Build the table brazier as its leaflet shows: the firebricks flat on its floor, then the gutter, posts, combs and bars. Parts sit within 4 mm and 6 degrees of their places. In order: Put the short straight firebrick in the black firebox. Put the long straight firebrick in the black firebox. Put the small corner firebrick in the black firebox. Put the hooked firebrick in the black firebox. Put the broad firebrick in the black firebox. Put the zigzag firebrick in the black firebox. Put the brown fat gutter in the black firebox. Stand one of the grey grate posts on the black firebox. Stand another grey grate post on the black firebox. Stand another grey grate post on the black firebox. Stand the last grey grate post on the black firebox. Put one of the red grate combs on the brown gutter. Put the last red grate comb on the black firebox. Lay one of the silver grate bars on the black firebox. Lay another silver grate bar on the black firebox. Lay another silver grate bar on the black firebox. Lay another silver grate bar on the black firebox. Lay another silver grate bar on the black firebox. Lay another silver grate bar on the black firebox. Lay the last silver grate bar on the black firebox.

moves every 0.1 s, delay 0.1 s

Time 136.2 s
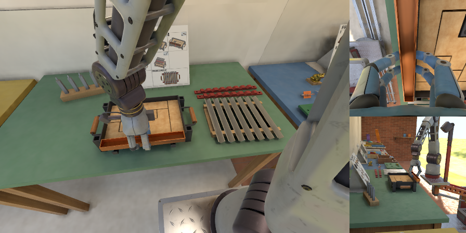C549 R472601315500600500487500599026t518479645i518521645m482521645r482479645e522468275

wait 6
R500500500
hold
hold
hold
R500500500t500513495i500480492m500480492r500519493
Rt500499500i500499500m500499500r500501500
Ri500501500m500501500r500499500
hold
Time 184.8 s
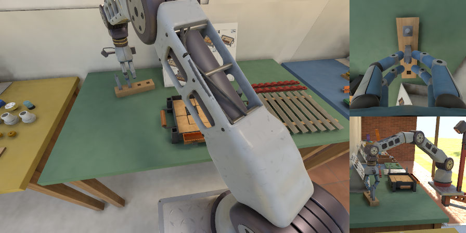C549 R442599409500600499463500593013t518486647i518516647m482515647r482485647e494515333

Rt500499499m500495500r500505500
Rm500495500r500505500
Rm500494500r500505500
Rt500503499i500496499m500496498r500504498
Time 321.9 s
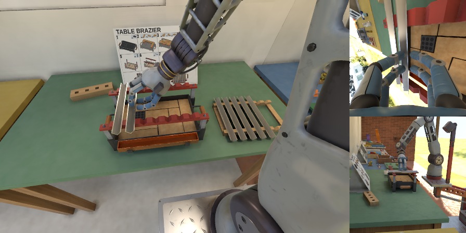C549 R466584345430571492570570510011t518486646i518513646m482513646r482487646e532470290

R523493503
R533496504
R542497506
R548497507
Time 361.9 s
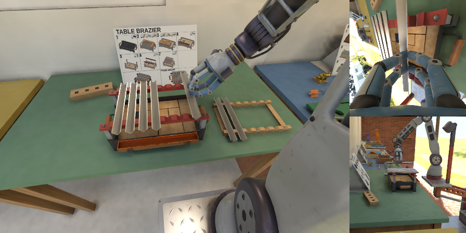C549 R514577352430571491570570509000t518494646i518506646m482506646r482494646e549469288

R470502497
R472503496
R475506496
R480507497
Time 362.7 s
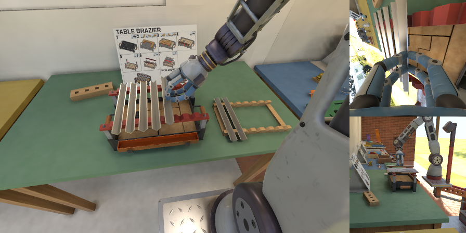C549 R495581349430571491570571510000t518494646i518506646m482506646r482494646e543469289

R498501500
hold
hold
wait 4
R500501500500499500500
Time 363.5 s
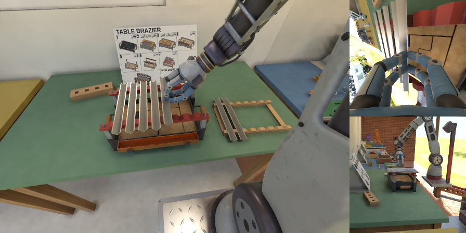C549 R494581349430571491570571509000t518494646i518506646m482506646r482494646e542469289

R501503500
R501504499
R501505500500499501500
R500506501
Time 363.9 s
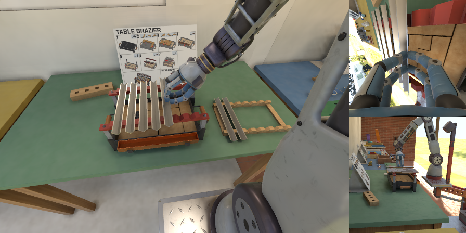C549 R494583349430571490570571510000t518494646i518506646m482506646r482494646e542469290

R500506501
R500505500
R500505500
R500503500
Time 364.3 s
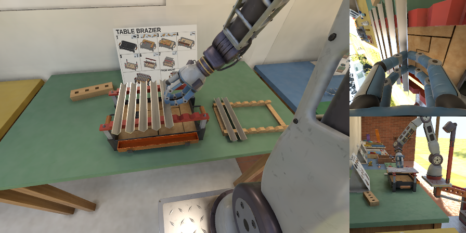C549 R494585349430570490569571511000t518494646i518506646m482506646r482494646e542470293

R500499500
hold
hold
R500500500
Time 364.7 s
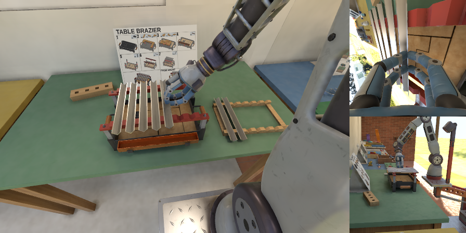C549 R494585349430570490569571511000t518494646i518506646m482506646r482494646e542470293

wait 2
Rt500509496i500485493m500484492r500516492
Rt500504499i500494498m500494498r500506498
Rt500499500i500501500m500501500r500499500
hold
Rt500499499
Ri500500499m500500499r500500499
Rt500498500i500502500m500502500r500498500
Rt500496500i500505500m500506500r500494500
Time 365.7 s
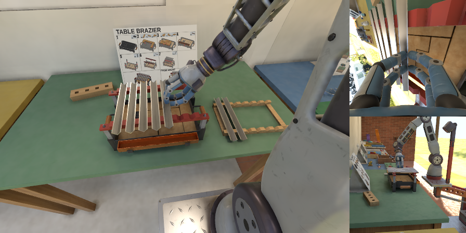C549 R494585349430570490569571511001t518492646i518509646m482508646r482492646e542470293

Rt500496500i500505500m500505500
Ri500503500r500497500
Rt500498501i500501501
hold
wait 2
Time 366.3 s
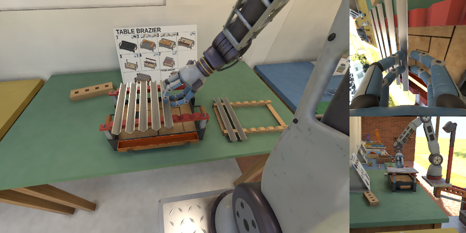C549 R494585349430570490569571511011t518486647i518513647m482514646r482487646e542470293

R503498500
R507495501
R510492502
R514490502
R522491502500500499500
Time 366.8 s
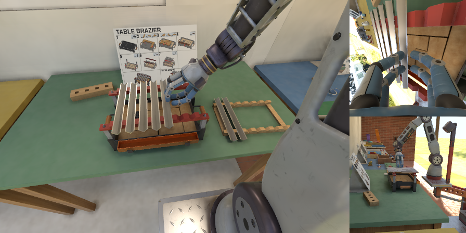C549 R497583350430570490569571511011t518486647i518513647m482514646r482487646e543470292

R531493502500501499500
R540494504
R547494505500501499500
R549496505499501499500
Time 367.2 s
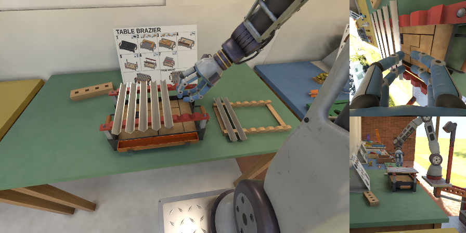C549 R509580351430571491570571510011t518486647i518513647m482514646r482487646e547469290

R549499503499501499500
R548506505500501499500
R548512505500501498500
R546520506
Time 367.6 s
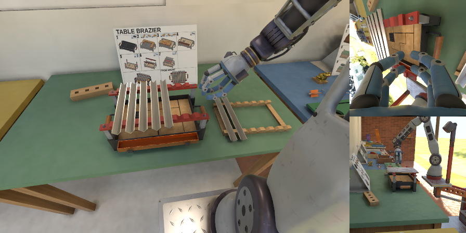C549 R530580353430571492571570508011t518486647i518513647m482514646r482487646e554470292

R545525505500501499500
R543527504500501499500
R543525503
R543525504500501499500
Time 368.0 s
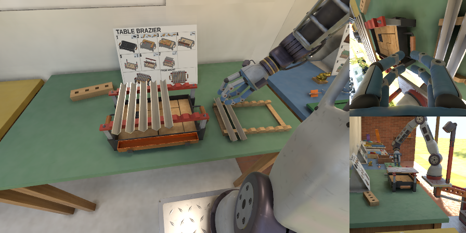C549 R549589355431572493572569507011t518486647i518513647m482514646r482487646e565475300

R542526505500501499500
R538529505
R533533505500501498500
R520534503
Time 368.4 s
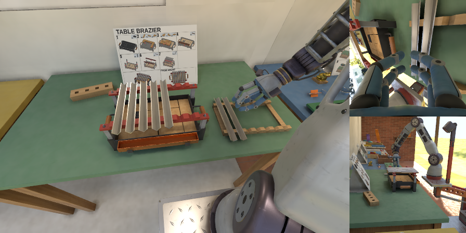C549 R567600357431572493572569506011t518486647i518513647m482514646r482487646e577483309

R507531501
R500523501
R499514501
R499506500
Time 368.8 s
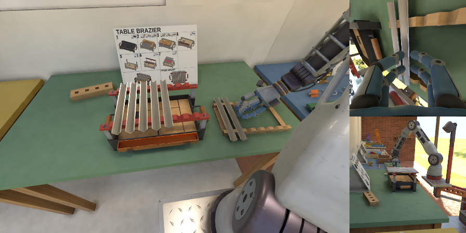C549 R572613358432573494573568506011t518486647i518513647m482514646r482487646e583490315

R499502500500500500500
hold
hold
R500499500
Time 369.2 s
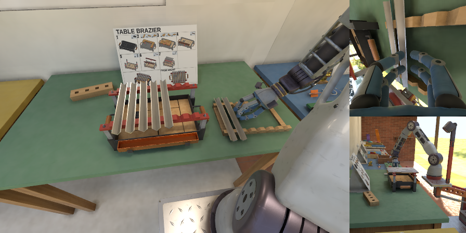C549 R572615358432573494573568506011t518486647i518513647m482514646r482487646e584491316

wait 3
R499501499
R497502499
R495503499
R495503499501500501500
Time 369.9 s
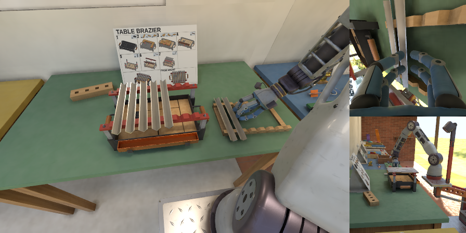C549 R571615357432573494573568506011t518486647i518513647m482514646r482487646e584491316

R496503499
R496504499
R495504499
R495504499
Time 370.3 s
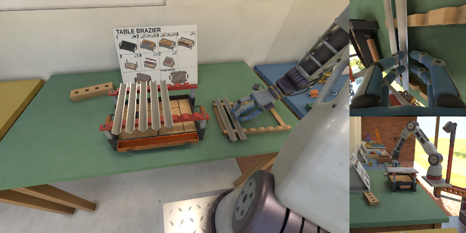C549 R569616357432573494573568507011t518486647i518513647m482514646r482487646e583492317

R496504499
hold
hold
hold
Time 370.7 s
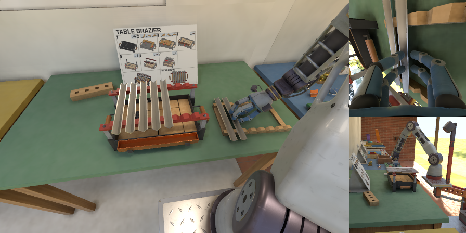C549 R568618357432573494573569507011t518486647i518513647m482514646r482487646e583492318

Rt500504500i500497500m500498500r500502500
Rt500506500i500494500m500495500r500505500
Rt500506500
Rt500506500i500494500m500495500r500505500
Ri500495500m500495500r500505500
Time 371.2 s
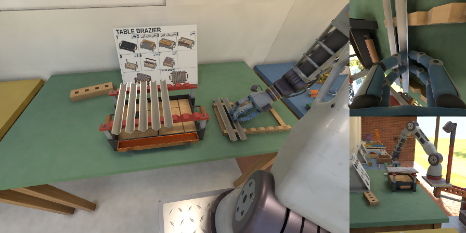C549 R568618357432573494573568507001t518492647i518509647m482510647r482490647e583492318

Rt500500499i500499499m500495500r500505500
Rt500506497i500491496m500494497r500506497
Rt500512494i500484492m500487493r500513493
Rt500516492i500479488m500481489r500519489
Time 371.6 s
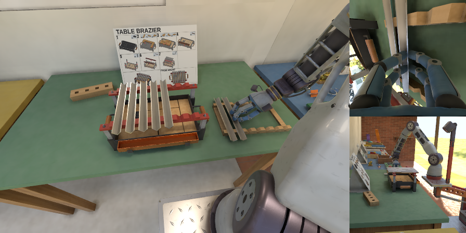C549 R568618357432573494573568507000t518493647i518508647m482507647r482493647e583492318

Ri500479489m500482490r500518490
Rt500514493
Rr500517491
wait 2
R500498500
R500496500
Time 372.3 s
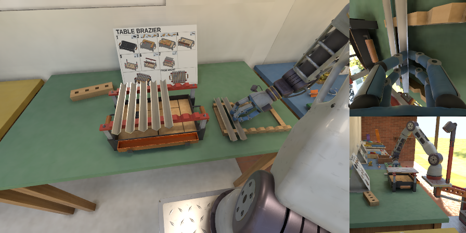C549 R568618357432573495573569507000t518494647i518507647m482507646r482494646e583492318

R500493499
R499491499
R499488499
R499486500
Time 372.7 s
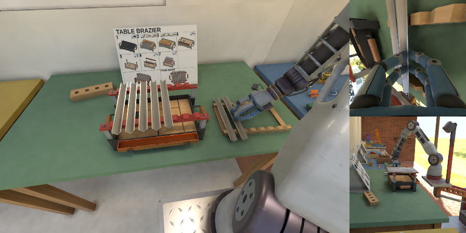C549 R568615357432573495573568506000t518494647i518507647m482507646r482494646e582491316

R500484500
R500481500
R499480500
R497480501
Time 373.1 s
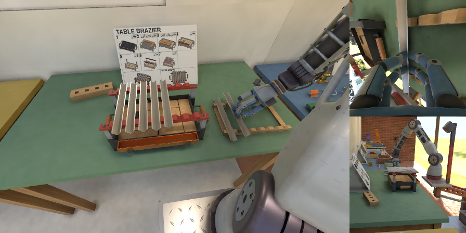C549 R567609357432573495573568506000t518494647i518507647m482507646r482494646e580487313

R495478500
R492475499
R487474499500499500500
R482473499
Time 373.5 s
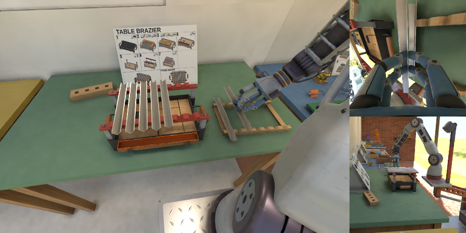C549 R565599356432573495573568506000t518494647i518507647m482507646r482494646e575482307

R480474498499499501500
R479476497
R478479498500499501500
R477480498500499501500
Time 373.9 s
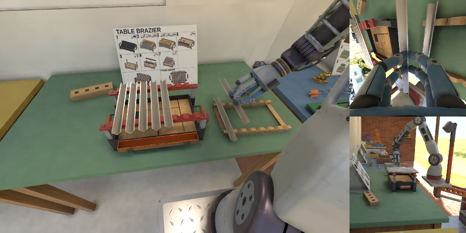C549 R557589356432573493572569507000t518494647i518507647m482507646r482494646e568476301

R475482498500499501500
R473484498500499501500
R470486499500499501500
R468488498500499501500
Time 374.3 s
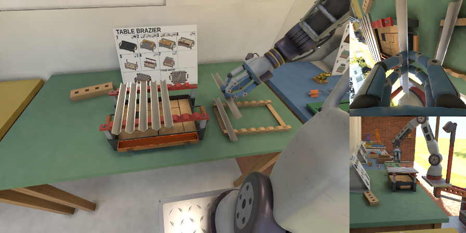C549 R547581355431572492572569508000t518494647i518507647m482507646r482494646e561473295

R467491497500499501500
R467494496
R468497496500499501500
R468499495
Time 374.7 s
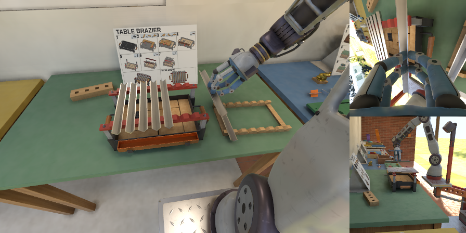C549 R533577354431572491571570509000t518494647i518507647m482507646r482494646e555470291

R468500495
R468500494500500501500
R471501495
R473504495
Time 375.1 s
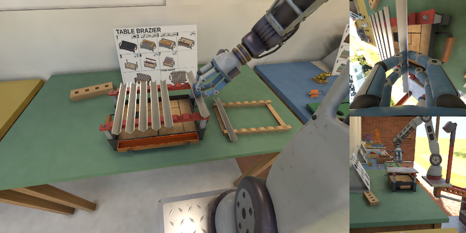C549 R519577351430571491571570510000t518494647i518507647m482507646r482494646e550469288

R476505496
R479506498
R484505499
R488505499
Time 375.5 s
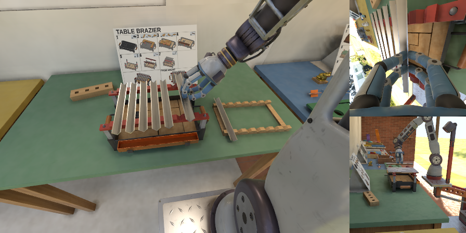C549 R508579350430571490570570510000t518494647i518507647m482507646r482494646e547469288

R492503499
R494502500
hold
hold
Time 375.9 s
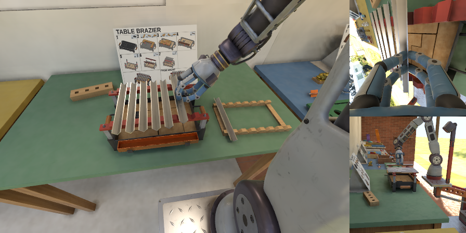C549 R504581350430571491570570510000t518494647i518507647m482507646r482494646e545469289

hold
hold
R500500500
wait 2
R500501500
R500504500
R499505500
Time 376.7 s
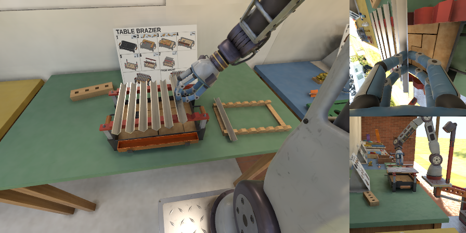C549 R504581350430571491570570510000t518494647i518507647m482507646r482494646e545469289

R499505500
R499505500
R499506500501500501500
R499506500
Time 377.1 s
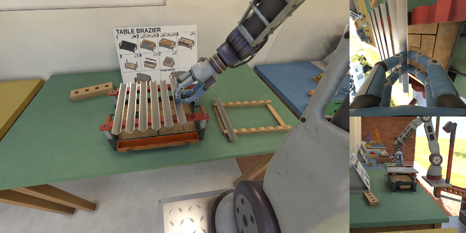C549 R504583350430571491570571510000t518494647i518507647m482507646r482494646e545470291

R500506500
R500505500
R500505500
R499504500
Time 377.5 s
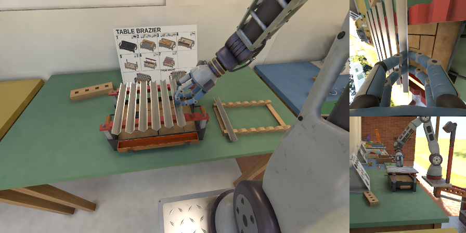C549 R503586350429570491570571510000t518494647i518507647m482507646r482494646e545470293

R500499500
hold
hold
hold
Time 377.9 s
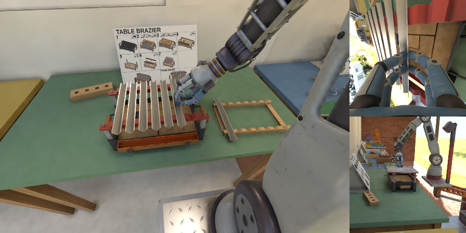C549 R504586350429570491570571510000t518494647i518506647m482506646r482494646e546470293

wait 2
R499500500t500508496i500488494m500489495r500511495
Rt500501499i500498499m500498499r500502499
Rt500499500i500501500m500501500r500499500
hold
Rt500499500r500499500
Rt500499500i500500499m500501500r500499500
Rt500496500i500503500m500504500r500496500
Rt500495500i500506500m500506500r500494500
Rt500495500
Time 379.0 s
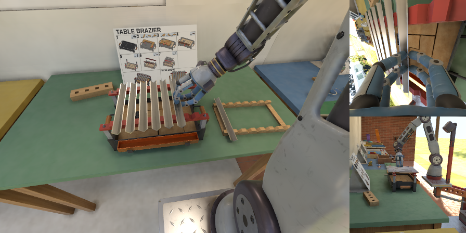C549 R503586350429570491570571510004t518490647i518510647m482511646r482490646e545470293

Rt500496500i500503500m500502501
hold
Rt500499500i500499500m500499500
Rt500501500r500499501
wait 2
Rr500498501
hold
R501499500
R504497500
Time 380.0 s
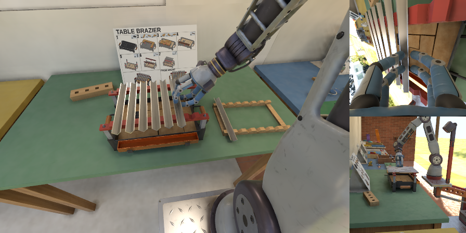C549 R503586350429570491570571510010t518487647i518513647m482513647r482486647e545470293

R508494501r500499500
R511490502r500501500
R517488503
R528490503500500499500
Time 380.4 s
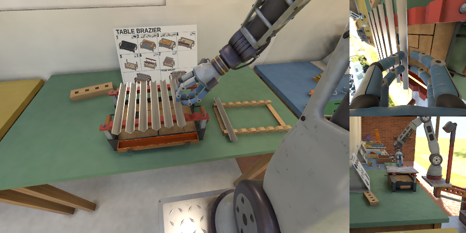C549 R506583350429570491570571510010t518487647i518513647m482513647r482485647e546470291

R539494505r500501499
R547497506499501499500
R551502506499502499500
R550509505500501498500
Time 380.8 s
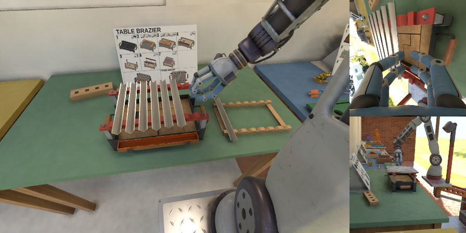C549 R522580352430571492570570509010t518487647i518513647m482513647r482487646e551470291

R547517505500501498500
R544525506
R543530505499501499500
R541531504
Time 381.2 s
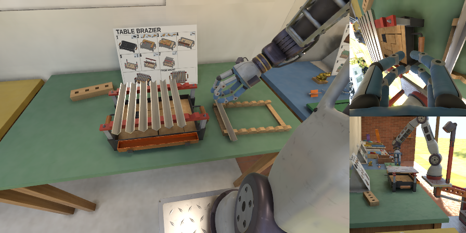C549 R542587354431572493572569508010t518487647i518513647m482513647r482487646e561474298

R539532503500501498500
R535536505
R528538504
R516536504
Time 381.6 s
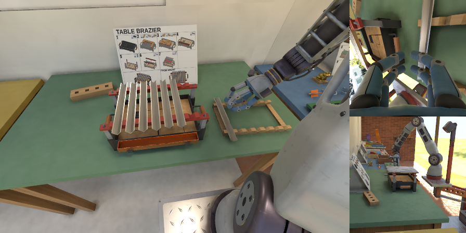C549 R559601356432573494573568507010t518487647i518513647m482513646r482487646e572481308

R505529502
R499520501
R498512499
hold
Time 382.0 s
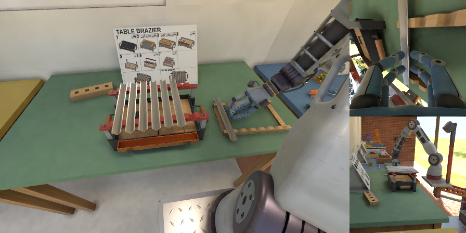C549 R562613357432573493573568507010t518487647i518513647m482513647r482487646e579489316

R500501500
hold
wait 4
R499500500
R497501499
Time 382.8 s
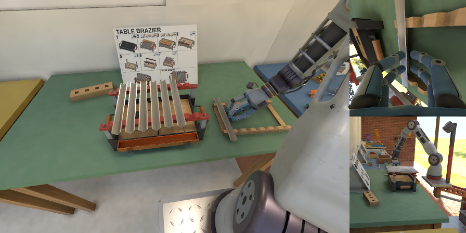C549 R562614357432573494573568507010t518487647i518513647m482513646r482487646e579489317

R495503498500501500500
R494504499
R495504499
R495504499
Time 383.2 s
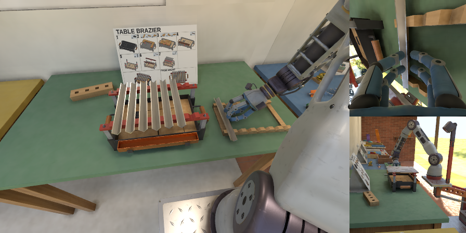C549 R561615357432573494573568506010t518487647i518513647m482513646r482487646e578489317

R496504499
R496504500
R496503500
R496502500
